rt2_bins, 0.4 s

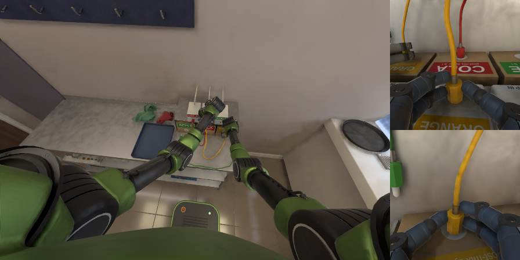R 671 -170 52, 16 22 -96, -13 97 20, 14, tips 0 -17 144, 12 14 146, -12 16 146. L 671 -7 205, 15 -12 -98, 15 98 -9, 14, tips 0 16 144, 12 -14 146, -12 -16 147. Base. Camera 109 7 949, 55 7 -83, 12 -99 0

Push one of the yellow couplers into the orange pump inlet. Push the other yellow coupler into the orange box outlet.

0 113 117 162 126 128 127 187 128 121 129 128 134 129 128 134 129 104 172 155 128 128 128 189 128 134 130 128 122 129 128 123 129 128 128 128
